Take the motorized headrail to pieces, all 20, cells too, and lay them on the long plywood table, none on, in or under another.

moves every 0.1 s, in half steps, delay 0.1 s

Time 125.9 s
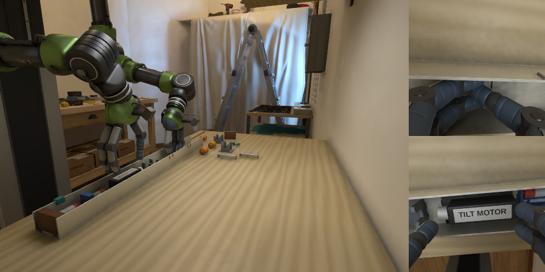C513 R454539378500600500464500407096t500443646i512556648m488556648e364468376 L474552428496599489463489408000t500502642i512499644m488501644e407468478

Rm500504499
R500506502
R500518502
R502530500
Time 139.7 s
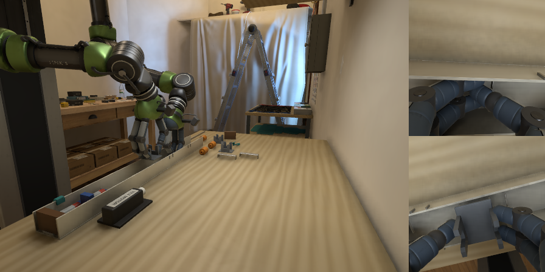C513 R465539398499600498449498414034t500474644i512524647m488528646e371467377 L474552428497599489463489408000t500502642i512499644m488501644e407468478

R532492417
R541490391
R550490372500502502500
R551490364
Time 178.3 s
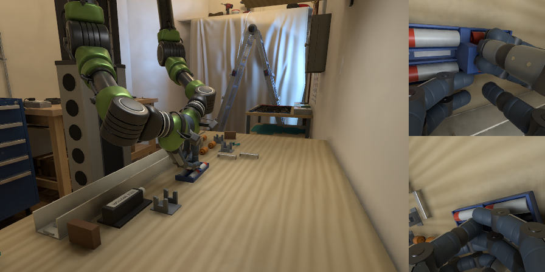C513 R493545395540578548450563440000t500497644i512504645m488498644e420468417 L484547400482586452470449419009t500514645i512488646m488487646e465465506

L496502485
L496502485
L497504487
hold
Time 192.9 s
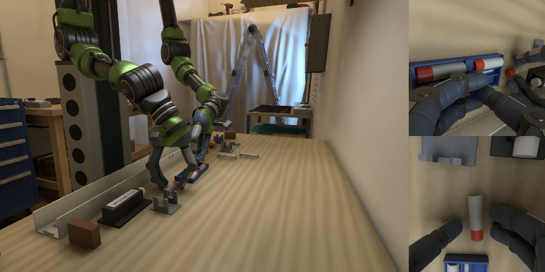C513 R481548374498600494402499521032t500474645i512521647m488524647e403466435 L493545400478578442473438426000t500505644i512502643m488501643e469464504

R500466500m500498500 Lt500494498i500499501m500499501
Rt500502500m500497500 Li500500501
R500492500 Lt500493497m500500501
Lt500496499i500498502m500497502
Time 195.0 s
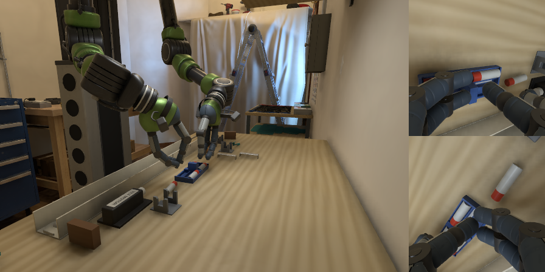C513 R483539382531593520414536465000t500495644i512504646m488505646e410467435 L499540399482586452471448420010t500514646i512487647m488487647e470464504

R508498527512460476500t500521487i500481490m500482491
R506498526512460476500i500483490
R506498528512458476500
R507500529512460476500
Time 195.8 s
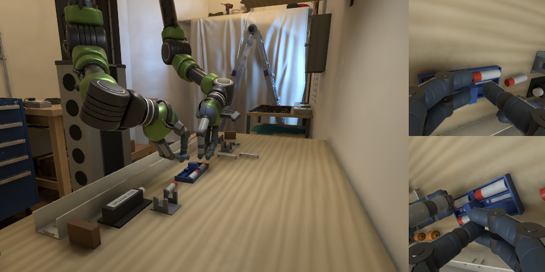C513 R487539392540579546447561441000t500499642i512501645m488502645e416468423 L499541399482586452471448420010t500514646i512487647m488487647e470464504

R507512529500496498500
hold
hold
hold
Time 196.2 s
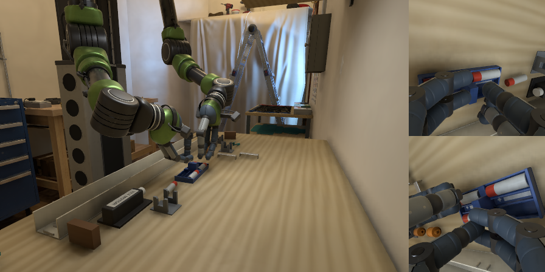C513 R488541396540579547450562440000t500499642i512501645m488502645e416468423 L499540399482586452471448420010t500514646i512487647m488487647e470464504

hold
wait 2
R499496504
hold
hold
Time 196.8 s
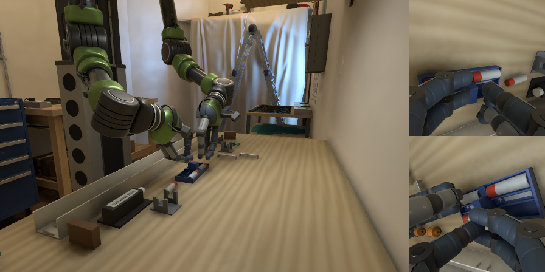C513 R488541396540579547450562440000t500499642i512501645m488502645e416468423 L499541399482586452471448420010t500514646i512487647m488487647e470464504

hold
R499508504 L499506487
R497518505500502502500 L500512475
R497526503 L499520469500500498500
R498526501 L500522473
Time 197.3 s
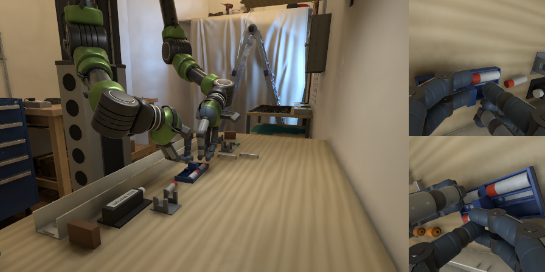C513 R488543396540579547449562440000t500499642i512501645m488502645e416468423 L499542396482586452471448420010t500514646i512487647m488487647e472462500

R498524500500500500500 L500516484
R496522499
Rt500515492i500488494m500488494 L498502500
Rt500512494i500492496m500492496
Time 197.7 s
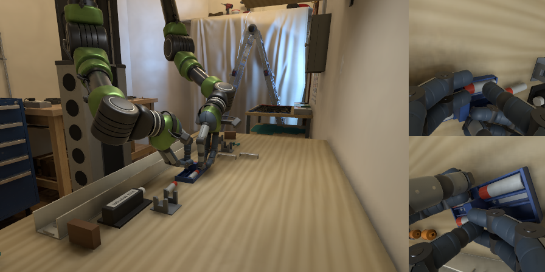C513 R488545396540578548450562440000t500497643i512499644m488501644e418468421 L499544394482586452470449419010t500514646i512487647m488487647e474460496

Rt500510496i500495498m500495498
Rt500506498i500499499m500498499
R501518504t500502500i500502501m500501500
Rt500503500m500501500
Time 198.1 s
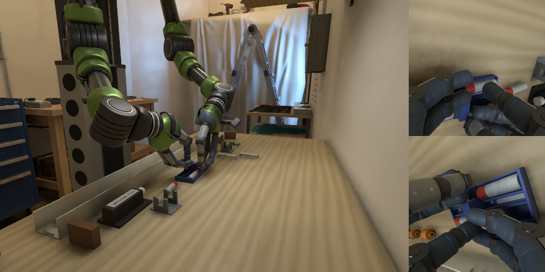C513 R487545395540578548450563440000t500495643i512500645m488501645e418468421 L499544394483586452470449419010t500514646i512487647m488487647e474461496

hold
hold
L504500501
hold
hold
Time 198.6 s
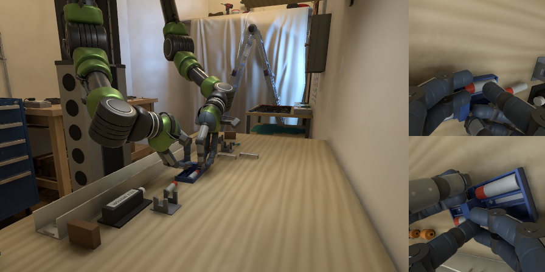C513 R487545395540578548450563440000t500494643i512501645m488503645e418468421 L499545394483586452470449419010t500514646i512487647m488487647e474461496

hold
L502506499500502500500
L505512497500504502500
L505514497
L505514497
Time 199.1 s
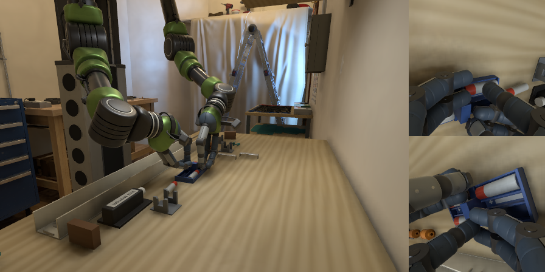C513 R487545395540578548450563440000t500495643i512501645m488503645e418468421 L499546393481586452469448420010t500514646i512487647m488487647e476459494

hold
hold
L499502496
L496502491
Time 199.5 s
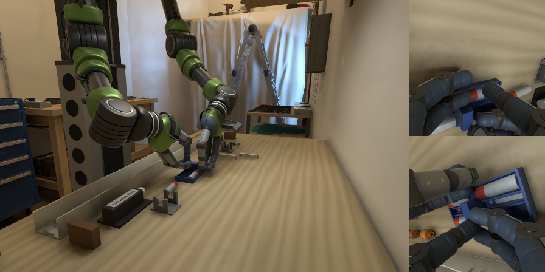C513 R487545395540578548450563440000t500495643i512501645m488503645e418468421 L500547393481586452469448420010t500514646i512487647m488488646e477458492

L495502486m500499500
L495502486
L495502486
hold
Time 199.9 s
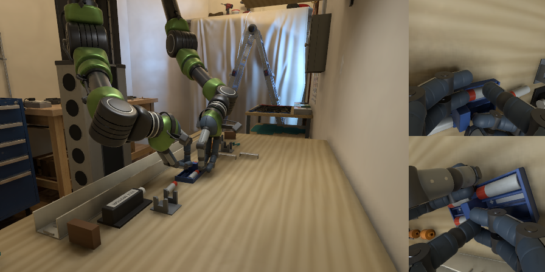C513 R487545395540578548450562440000t500495643i512502646m488503645e418468421 L499547392481586452469449420011t500514646i512487647m488485646e477458491

Lm500503501
Lm500504501
Lm500505501
hold
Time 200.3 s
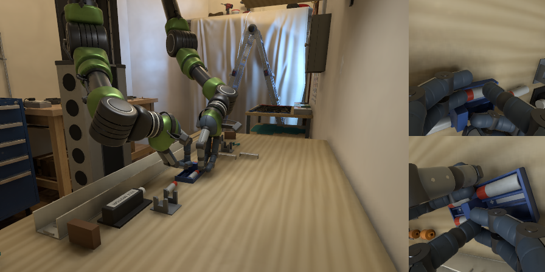C513 R487545395540578547450562440000t500496643i512502646m488503645e418468421 L499547392481586453469449420012t500514646i512487647m488484647e477457491

Lm500507500
L496502491
L496500491m500508500
L496498491m500508499
L496496491m500509499
L496496491m500510498
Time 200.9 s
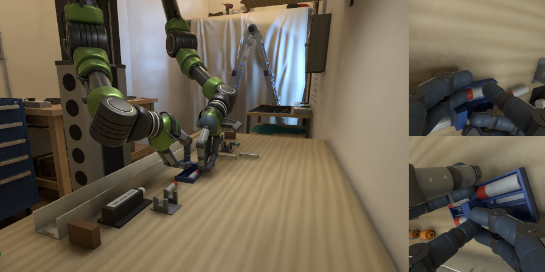C513 R487545395540578547450562440000t500495643i512502646m488503645e418468421 L499546392481586453469449420012t500514646i512487647m488483648e477458491

L496494493m500512497
L498492493m500513496
L498492493m500515495
L498490493m500516494
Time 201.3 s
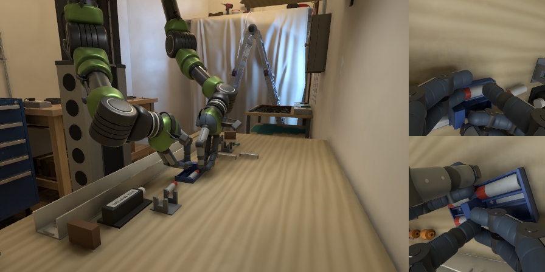C513 R487545395540578548450562440000t500495643i512502646m488503645e418468421 L499545391481586453469449420013t500514646i512487647m488481649e476458492

L497490495m500517493
L497490495m500518493
L498490493m500518492
Lm500518492
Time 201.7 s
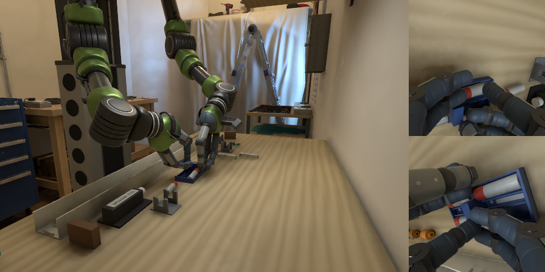C513 R487545395540578548450562440000t500495643i512502646m488503645e418468421 L499544392481586453469449420012t500514646i512487647m488484648e476459493

hold
Lm500516494
hold
hold
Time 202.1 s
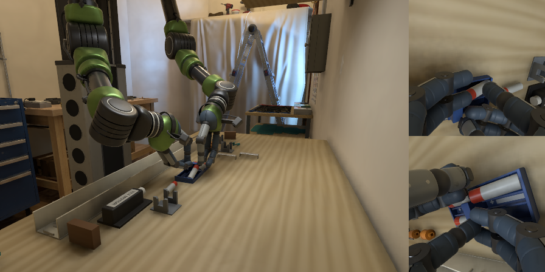C513 R488545395540578547450562440000t500496643i512502646m488503645e418468420 L499543392481586453469449420008t500514646i512487647m488491644e475459494

Lm500509498
Lm500505500
Lm500499503
R501518506 Lm500494506
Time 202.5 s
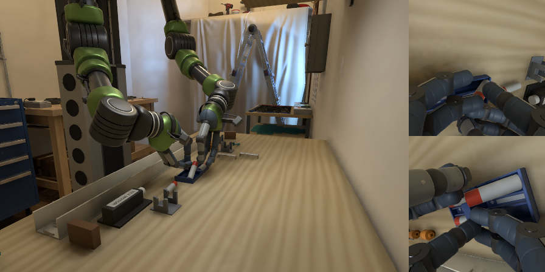C513 R488545395541578547450562440000t500495643i512502646m488503645e418468420 L499543391481586452469448420002t500514646i512487647m488503638e476459493

L498506500m500489508
L501506506m500485509
L502506511m500481510
L503504513m500482509
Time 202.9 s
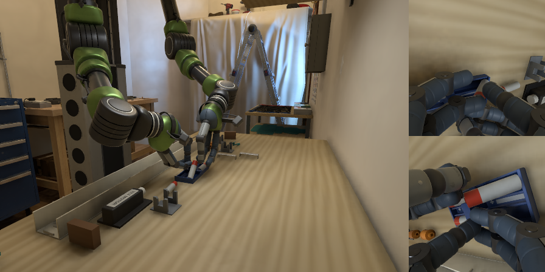C513 R488545395541578547450562440000t500495643i512502646m488503645e418468421 L499543392481586452469448420006t500514646i512487647m488496643e475460494

R501512506 L509496521m500489504
R501504506 L516490537m500498500
R499494504 L519486548m500503498
R499484498 L519486550
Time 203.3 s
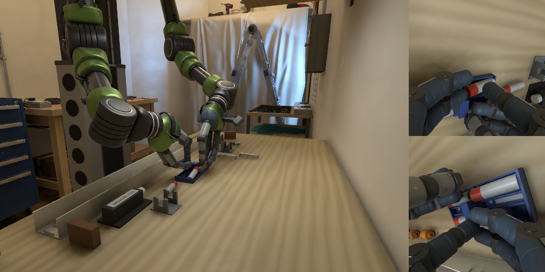C513 R487545395540578548450562440000t500495644i512502646m488503645e417468421 L501542396481586452469449420012t500514646i512487647m488483649e473462499

R494476490 L513488538
R491472486i500498499m500498499
R489478487t500503499i500497499m500497499 L499496512
Rt500504498i500496498
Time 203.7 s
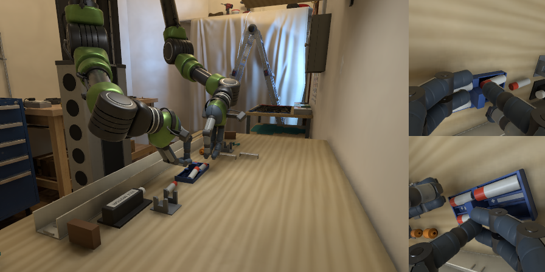C513 R487542393540579547449562440000t500496644i512503646m488504646e417468422 L503541401481586452469448420011t500514646i512487647m488486647e472463504

R497494497t500505498i500495498m500496498 L500500502
Rt500506498m500495498
Rt500506497i500494497m500494497
Rt500507497i500493497
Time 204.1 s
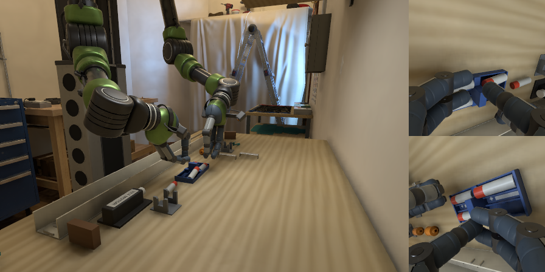C513 R486541392540579547449562440000t500497644i512503646m488504646e417468422 L503541401481586452469448420011t500514646i512487647m488486647e472463503

Rt500508496i500492496m500493497
Rt500508496m500492497
Rt500509495i500491495m500492496 L497498503
Rt500510495m500491496 L495498503
Ri500490495
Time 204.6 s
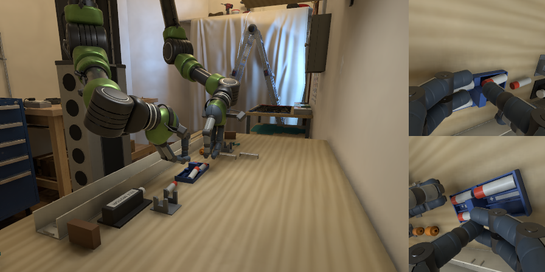C513 R486541393539579547449562440000t500498643i512502645m488503645e417468422 L503541401481586452469448420011t500514646i512487647m488486647e472463504

Rt500511494m500490495
Rt500512494i500489495
Rt500512493i500489494m500489494 L500500502
Rt500513493i500488494
Rm500488494
R498498501500502500500t500513493 Lt500494500i500505500m500506500
R498498500499506504500t500505496i500495496m500496497
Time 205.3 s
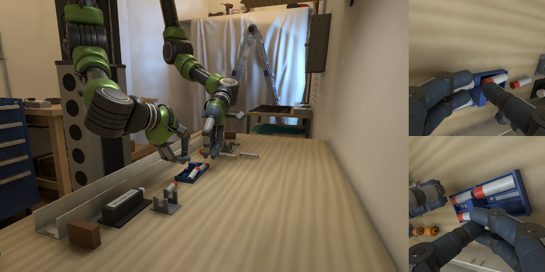C513 R486541392540579547449562440000t500499643i512502645m488502645e417468422 L503541401481586452469448420009t500513646i512488647m488487647e472463504

R497498495498514510500t500491501i500508500m500508500 Lt500494500i500505500m500506500
R496498493498524516500t500483503i500515501m500515502 Lt500495500i500505500m500506499
R495496488497532522500t500483503i500515502m500514502 Lt500496498i500503499m500504498
R493496488496538526500 Lt500488494i500509496m500510496
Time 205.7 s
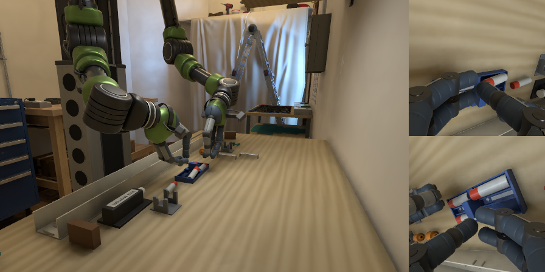C513 R486541391538582542438557446011t500486645i512513646m488514646e415468426 L503541401481586452469448420000t500506646i512494647m488494647e472463504

R493496486495540528500 L495498503498500500500t500480489i500515492m500516492
R493496486497540528500i500502500 L487498503491500502500t500477486i500519490m500519490
R495496486495540528500 L475500500486498505500i500517491
R498498489496540526500 L464506489482498506500t500481488
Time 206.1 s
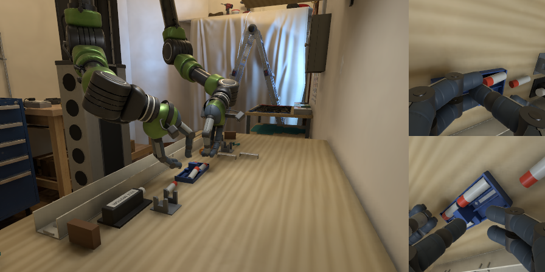C513 R485541388533589533419544461020t500481645i512518647m488518647e411467432 L501541401480584449470446422000t500500642i512498645m488498645e471464504

R502498492495542528500 L459514482482498506500
R505500495495542528500 L469524484486498505500
R509500496495542528500 L483530492
R513502499496540526500 L496532501
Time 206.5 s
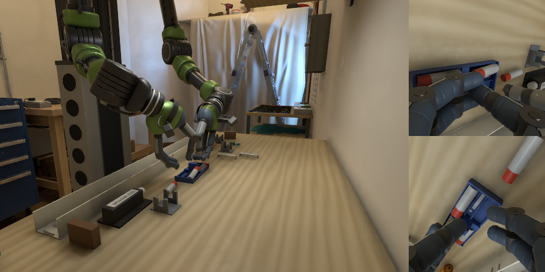C513 R485541387524594524406529480020t500481645i512518647m488518647e407466436 L496544399478579443472439426000t500500642i512498645m488498645e471463503

R516502500496540526500 L501528506
R518504502495540528500 L500522508t500483489i500515492m500513493
R520506503495540528500 Lt500486492i500512494m500510495
R522506501495540528500 Lt500489494i500508496m500507497
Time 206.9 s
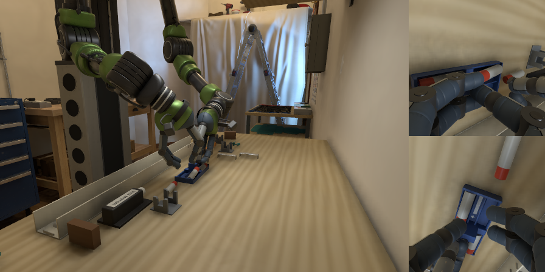C513 R488542387514598517401514502020t500481645i512518647m488518647e404466435 L496545399478578441473437427000t500502642i512499644m488501643e473462501

R523506499495540528500 Lt500492497i500505498m500503499
R523504499496540526500 L497520503t500495499i500502499m500500501
R522504501496540526500 Lt500498500i500499500m500497501
R518504500497534520500
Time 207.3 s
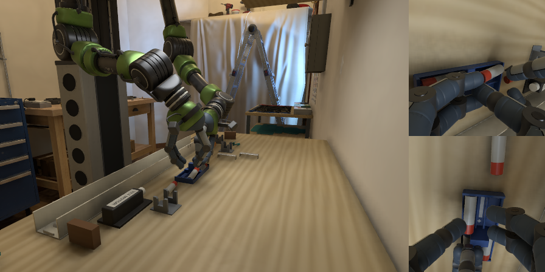C513 R491543387502599513403499523020t500481645i512518647m488518647e404467431 L496545399478578441473437427000t500504643i512497645m488501644e473462501

R515502499498524516500 Lt500497500
R509502498500514510500 Li500501500
hold
hold
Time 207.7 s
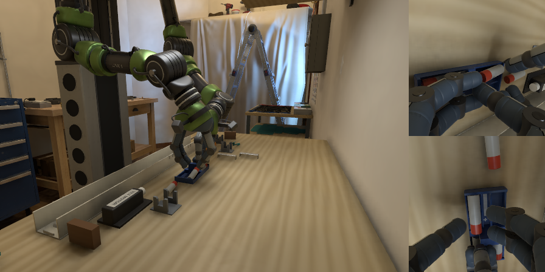C513 R493543387496599513406492534020t500481645i512518647m488518647e406467429 L496545399478578441473437427000t500504643i512496645m488501643e473462501

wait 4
R499502498
R499502496
hold
hold
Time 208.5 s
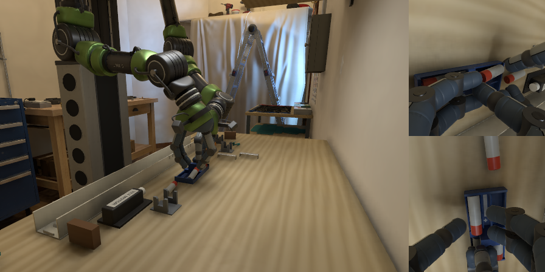C513 R493543387496599513406492534020t500481645i512518647m488518647e407467429 L496545399478578441473437427000t500504643i512496645m488501643e473462501

hold
R505510505
R507518512500500498500
R509526514
R506530510
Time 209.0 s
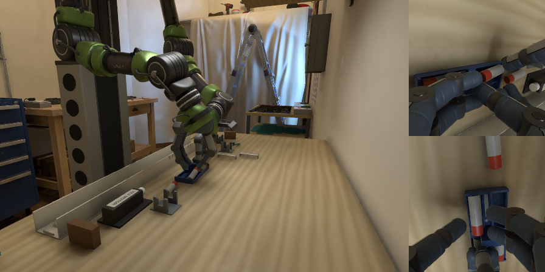C513 R494545388496599513406492534020t500481645i512518647m488518647e407467428 L496545399478578441473437427000t500504643i512496645m488501643e473462501

R503528505
R502524500
hold
R500508498
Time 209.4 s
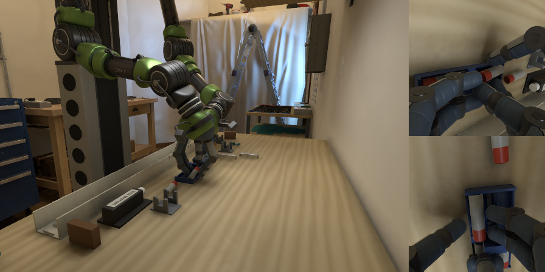C513 R494549389496599513406492534020t500481645i512518647m488518647e408467428 L496545399478578441473437427000t500504643i512496645m488501643e473462501

hold
hold
Rt500504500i500496500m500495500
Rt500505500
Rt500505500i500499500m500495500
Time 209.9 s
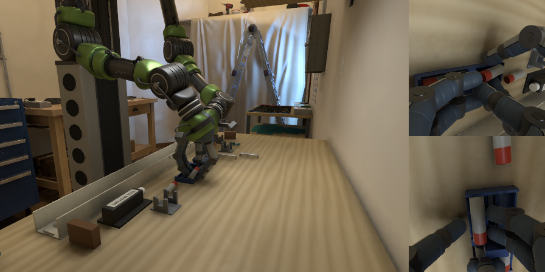C513 R494550389496599513406492534017t500482645i512516647m488516647e408467428 L496545399478578441473437427000t500504643i512497645m488501643e473462501

Rt500505500i500501500m500499500
Rt500505500
Rt500502499i500497499m500496498
Rt500506497i500492498m500491497
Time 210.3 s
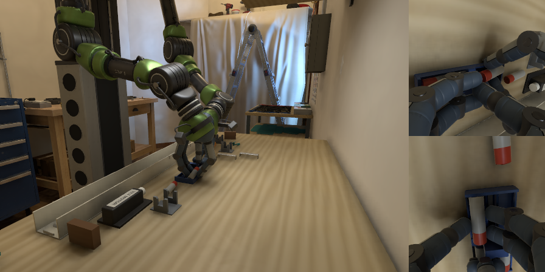C513 R494550389497599513406492534012t500487646i512517647m488516647e408467428 L496545399478578441473437427000t500504643i512496645m488501643e473462501

Rt500510495i500489496m500487495
Rt500511495i500489497
R502496499
R502492499
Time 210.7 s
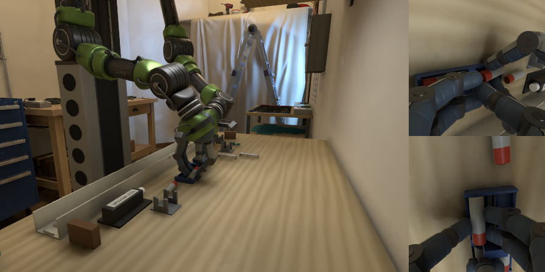C513 R494549389496599513406492534008t500488644i512513646m488514647e408467428 L496545399478578441473437427000t500504643i512496645m488501643e473462501

R502486499i500492497m500488496
R500476498
R500466498
R498462500
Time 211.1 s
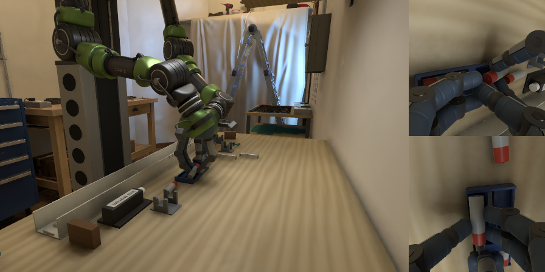C513 R494546389497599513406492534009t500488644i512513646m488513647e407467428 L496545399478578441473437427000t500504643i512497645m488501643e473462501

R498470500
hold
R500494498
hold
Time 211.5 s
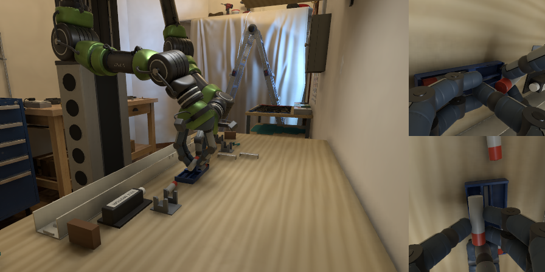C513 R494542389497599513406492534009t500487645i512514646m488513647e406467429 L496545399478578441473437427000t500504643i512497645m488501643e473462501

hold
hold
R500500484496496499500
R498498465490492500500
R497498436484488498500
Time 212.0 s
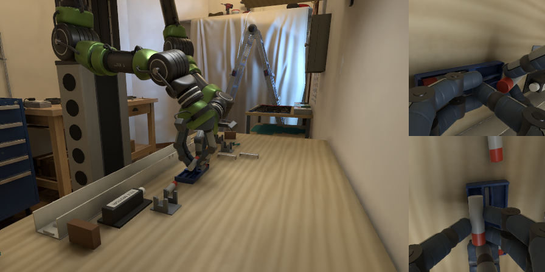C513 R494542386497599510405494532009t500487645i512514646m488513647e406467429 L497545399478578441473437427000t500504643i512497645m488501643e473462501

R496500413480484497500
R496512406478482497500
R497526411478482497500
R499540438
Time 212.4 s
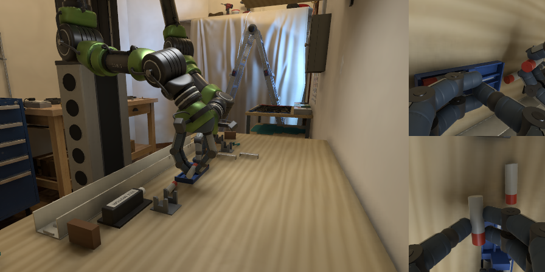C513 R494544373498600499403498524009t500487645i512514646m488513647e410467427 L497545399478578441473437427000t500504643i512497645m488501643e473462501

R498546467
R499542485
R499532496
R500520498
